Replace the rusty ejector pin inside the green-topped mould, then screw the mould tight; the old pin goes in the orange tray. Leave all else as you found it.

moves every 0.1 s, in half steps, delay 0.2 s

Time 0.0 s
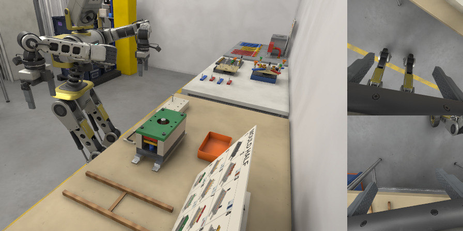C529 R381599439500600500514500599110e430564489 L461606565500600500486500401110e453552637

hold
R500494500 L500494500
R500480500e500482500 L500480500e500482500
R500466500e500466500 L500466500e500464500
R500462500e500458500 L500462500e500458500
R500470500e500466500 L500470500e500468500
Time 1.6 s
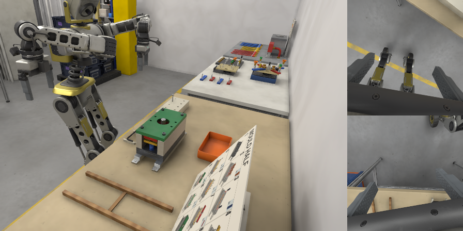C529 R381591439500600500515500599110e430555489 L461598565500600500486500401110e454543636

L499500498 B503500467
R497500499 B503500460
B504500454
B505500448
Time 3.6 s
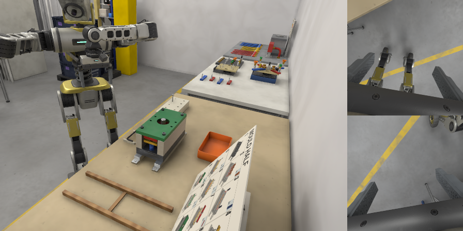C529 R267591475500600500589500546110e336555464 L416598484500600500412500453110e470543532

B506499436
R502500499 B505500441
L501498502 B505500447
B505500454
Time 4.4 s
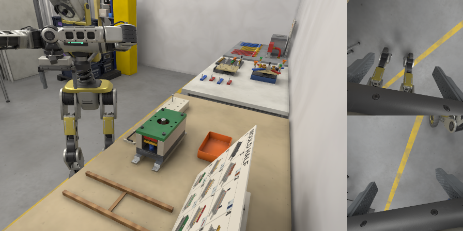C529 R241591513500600500599500513110e301555479 L383598470500600500401500487110e450543496

R501500497 L503502501 B501500491
B501500499
L502500499 B503500508
B508500517
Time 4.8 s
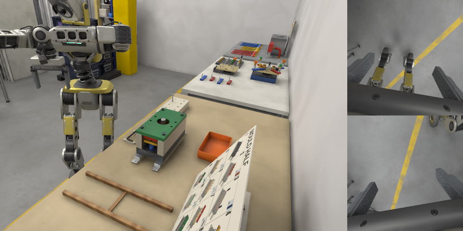C529 R238591519500600500600500507110e297555482 L377598469500600500400500493110e446543491

B513500527
R502500496 B517501537
L502500499 B521501545
R502498499 L503500501 B524501553
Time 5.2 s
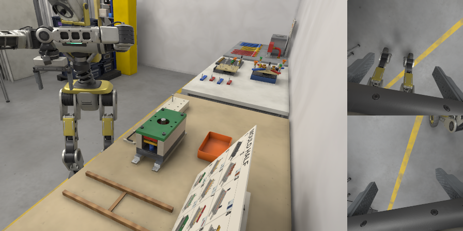C529 R241591510500600500599500512110e301555476 L383598466500600500401500488110e450543492

R501500497 B527501560
R501500497 B530502567
B533502572
B535502576
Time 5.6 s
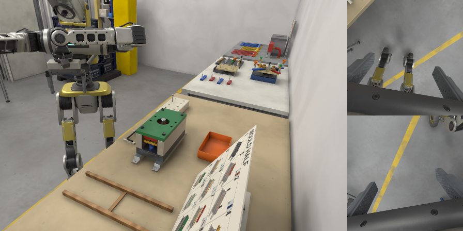C529 R253591480500600500596500527110e318555456 L400598459500600500404500473110e463543495

L502500499 B536503579
B536503581
B536503582
L501500502 B536503581
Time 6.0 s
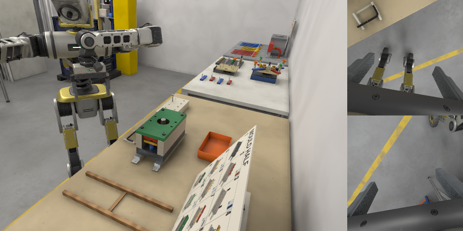C529 R279591441500600500588500548110e348555432 L427598453500600500412500452110e480543502

R500500500 B536503579
B535502576
B532502572
B530502567
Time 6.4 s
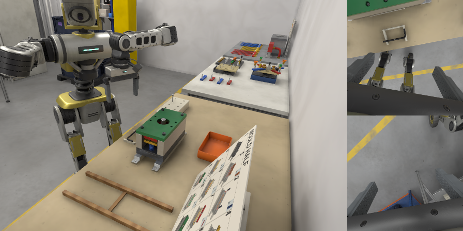C529 R316591406500600500574500568110e385555414 L457598454500600500427500432110e496543515

B527502560
B524501553
R498500501 B520501545
L497500499 B517500537
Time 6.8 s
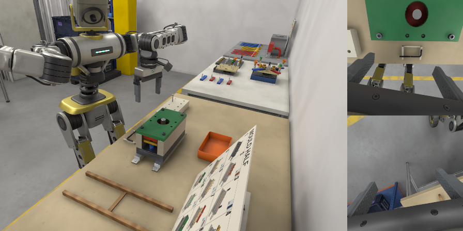C529 R353591385500600500558500581110e419555407 L481598461500600500442500419110e507543528

B513500528
R497500499 B508500518
B503500508
R494500501 L497498499
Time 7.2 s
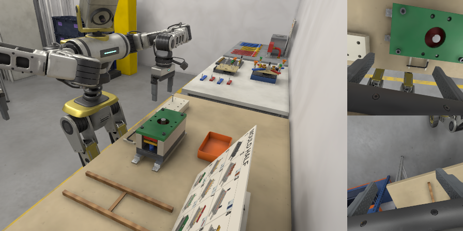C529 R375591377500600500549500587110e438555406 L494598466500600500452500412110e512544536

hold
R500500500
hold
hold
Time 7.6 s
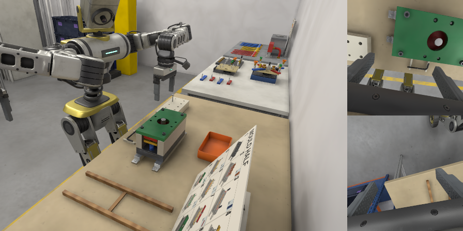C529 R377591376500600500547500588110e440555405 L495598467500600500453500412110e512544537

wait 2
R498498501
R489492502500502504500
R477482504501504509500
R464470509502508515500e490508490
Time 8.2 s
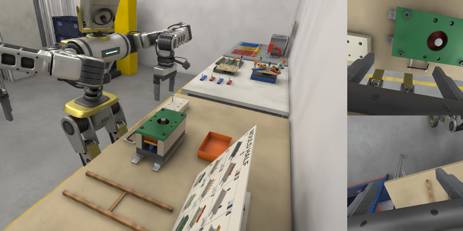C529 R377591376500600500547500588110e440555405 L495598467500600500453500412110e512543537

R452458514503510521500e482510485
R442444519503514526500e475512480
R436432525504516530500e468512477
R435418535505520536500e469512478
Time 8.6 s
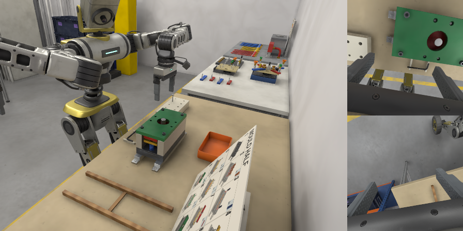C529 R370584378489599501552505585110e437556403 L495598467500600500453500412110e512543537

R437406543508524542500e464512477
R445394552510528545500e461516476
R454384561509532548500e453518474
R471376570508536551500e448520474
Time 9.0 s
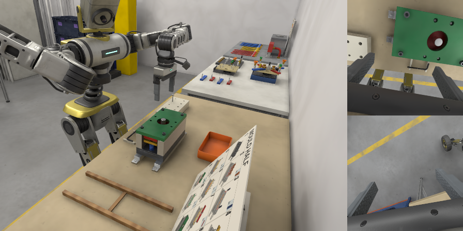C529 R356567385465593508561517577110e431558398 L495598467500600500453500412110e512544537

R490370575510540554500e448518477 Le499498498
R513370578511544556500e447516480 Le499498498
R537376576512546558500e445518481
R561386571510548557500e443516482
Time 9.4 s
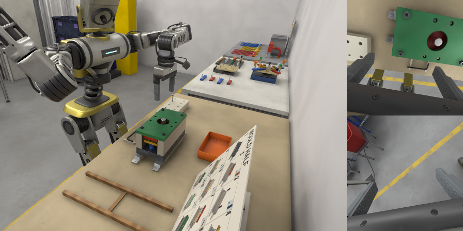C529 R349541399438574526569537562110e420562393 L495598467500600500453500412110e512543537

R583400565508550558500e441518485
R599416556506550559500e445512488
R610434543505550557500e444510491
R619456531503548554500e443512493
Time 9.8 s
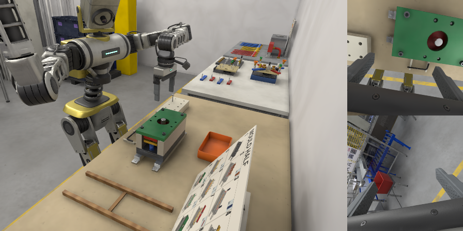C529 R361516414427542554566563540110e409565389 L495598467500600500453500412110e512543537

R619474519501546550500e447508496
R614492510500544548500e452506497
R607508501498540545500e453506499
R595518494498534540500e454504501
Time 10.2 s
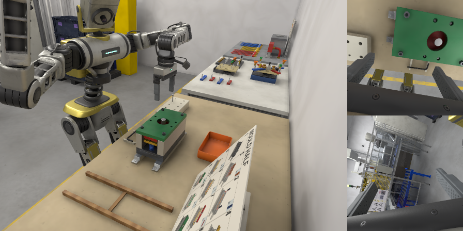C529 R385506422439513578546586521110e398567388 L495598467500600500453500412110e512543537

R579524489498530536500e462500501
R563526489497526532500e469502502
R550524490498520524500e478500501
R536520491498514517500e487498501
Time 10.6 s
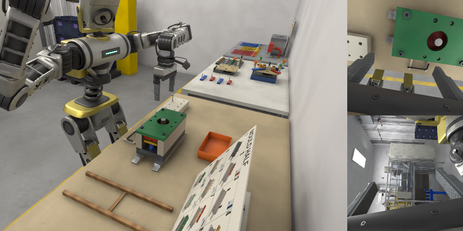C529 R406509421459499591522597511110e389567388 L495598467500600500453500412110e512543537

R522514494499508510500e491498501
R510506497499504505500
R502502499
hold
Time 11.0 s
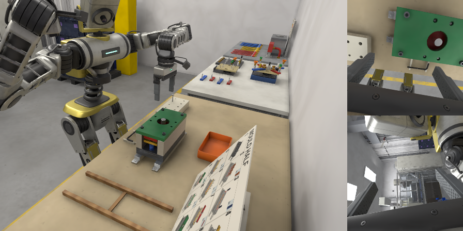C529 R414513419470495595509599508110e385568388 L495598467500600500453500412110e512543537

hold
hold
R501500502498500501500
R510506506495502507500
R524516514488504519500
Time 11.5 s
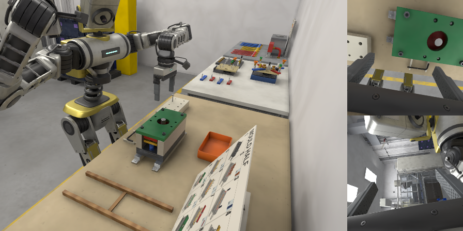C529 R415513419471496595508599507110e385567388 L495598467500600500453500412110e512543537

R539530524478508531500
R551544533470510540500
R561558539463514551500
R570572541456520560500
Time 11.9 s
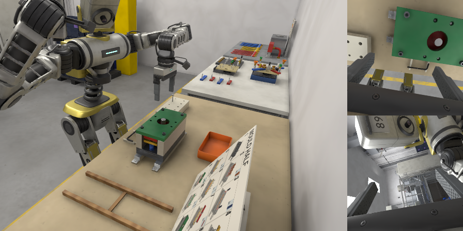C529 R421518423475503597491599495110e386567388 L495598467500600500453500412110e512543537

R574586541447526565500
R575600538441532571500
R572610533437538571500
R567620524433544568500
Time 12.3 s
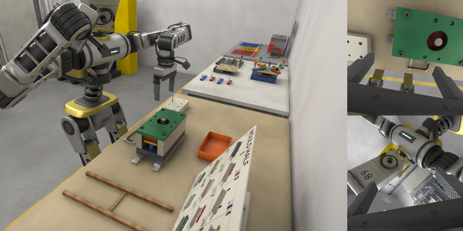C529 R436535432483528594447578467110e389566387 L495598467500600500453500412110e512543537

R563622513430550563500
R556620500431554556500
R548614486430556547500
R540606477432556539500e517480502
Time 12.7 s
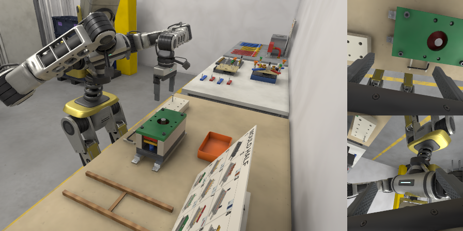C529 R450560437489565575408523467110e395564387 L495598467500600500453500412110e512543537

R536592470435556528500
R530576464438554517500
R526562462445548509500
R524548465454542504500e513486502
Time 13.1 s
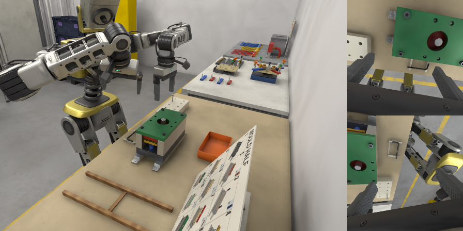C529 R458582432493592539401490505110e399560388 L495598467500600500453500412110e512543537

R522536469461534500500e510486501
R517524474468526497500e508484502
R511516480477520497500
R506508487486512496500
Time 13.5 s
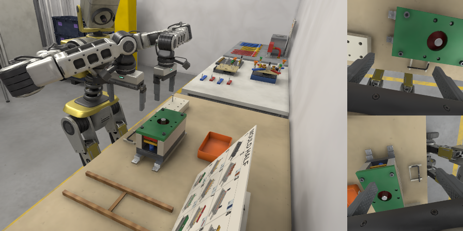C529 R463592425498600509407495537110e402558388 L495598467500600500453500412110e512543537

R501504495
hold
R500500500500500500500
hold
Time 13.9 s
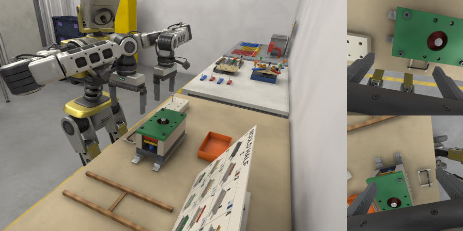C529 R464594422500600500410500544110e403557389 L495598467500600500453500412110e512543537

R500500500500500500489 L500500500500500500489
R504502502 L508500498500504500500
R510506506500500500466 L517502493500512500464
R520512511 L536506486500526500500
R531518517500500500462 L554508478500540500462
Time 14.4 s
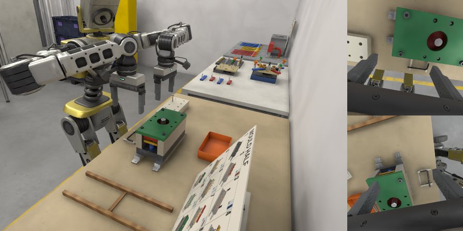C529 R464594423500600500410500544099e403557389 L495598466500600500452500412099e512543537

R537522520 L566508474500546500500
R539522519500500500485 L567508473500548500485
R532516516 L556506477499540498500
R520510511 L536504486499526498500
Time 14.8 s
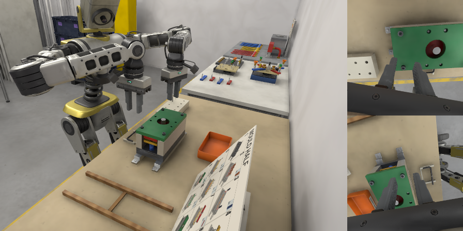C529 R470597426500600500410500544031e410557390 L506599462500600500431500428031e512547534

R509506504 L517500493499514498500
R503502501 L505500497
hold
hold
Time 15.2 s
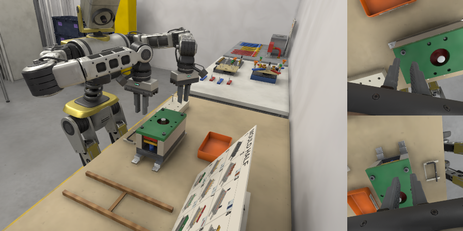C529 R475600428500600500410500544020e415558391 L514600459500600500417500444020e512549531

R499510503 L501510502
R499524503 L501522502
R501544506 L502542503
R502556508 L503556505501500502500
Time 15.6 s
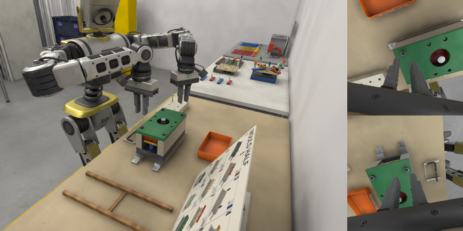C529 R475600429500600500410500544020e415558391 L515601459500600500417500444020e512549531

R501554506 L503556505
R500544504 L502546503
R501532502 L501532502
R500524500 L501522502
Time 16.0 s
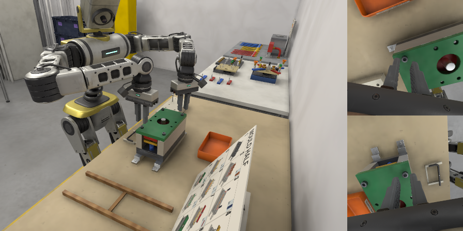C529 R475611430500600500410500544020e415563391 L515611460499600500417500444020e513555532

R500512500 L500512500
R500506500 L500506500
hold
hold
